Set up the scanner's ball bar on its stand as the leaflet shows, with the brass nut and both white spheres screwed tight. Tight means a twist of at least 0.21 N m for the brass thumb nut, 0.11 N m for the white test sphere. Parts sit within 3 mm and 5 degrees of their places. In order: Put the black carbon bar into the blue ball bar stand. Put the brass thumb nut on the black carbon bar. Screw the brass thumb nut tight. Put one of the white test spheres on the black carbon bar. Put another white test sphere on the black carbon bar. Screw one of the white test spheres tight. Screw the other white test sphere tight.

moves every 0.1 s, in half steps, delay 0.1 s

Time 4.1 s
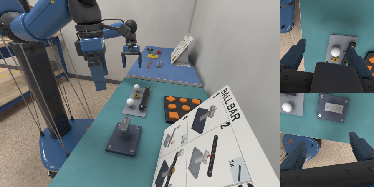C532 R472547342512599501517498401094e396516373 L490575449507599489597491478094e413528485

hold
R500504500 L500504500
R500514500e500514500 L500514500e500514500
R500520500e500524500 L500520500e500524500
R500516500e500520500 L500516500e500520500
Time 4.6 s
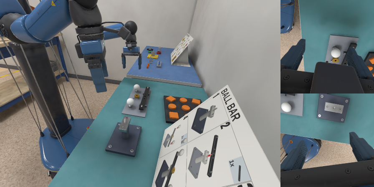C532 R471550342512599501517499401094e396519373 L490578449506599489597491478094e413531485

hold
hold
hold
hold
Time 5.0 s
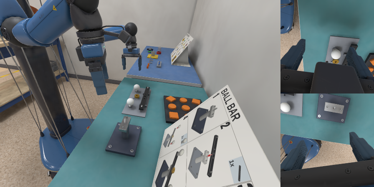C532 R472550342512599501517498401094e396519373 L490578449507599489597491478094e413532485

B501500500
B506499501
B512499503
B519498504
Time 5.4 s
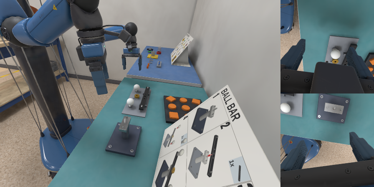C532 R474550341513599500517498402094e399519372 L491578449507599489597491478094e415532484

R506504498 B524497505
B528497506
B529497506
B530497506
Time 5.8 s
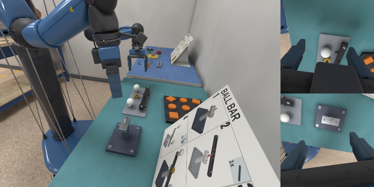C532 R487550337512599501519499402094e410519367 L503578445507599489598491480094e424532479

B528497506
B525498506
B520498505
B515498503
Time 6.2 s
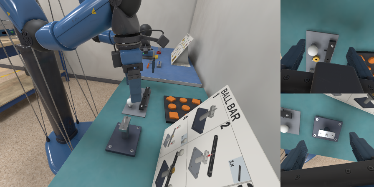C532 R499550334512599501521499402094e422519363 L513578443507599490598491482094e434532475

B508499502
hold
hold
R491498497497492497500 L494498496494500502460
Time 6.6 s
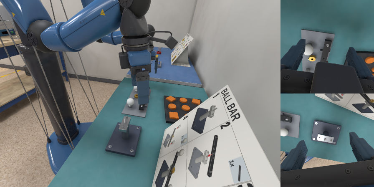C532 R501550334512599501521499402094e424519362 L514578442507599490598491482094e436532475

R489502485492482496500 L497504484489500504460
R486508469483464493500 L502510466478502505460
R480510456476448491500 L503514449469504508500
R472512444470436491500 L499516437459504511460
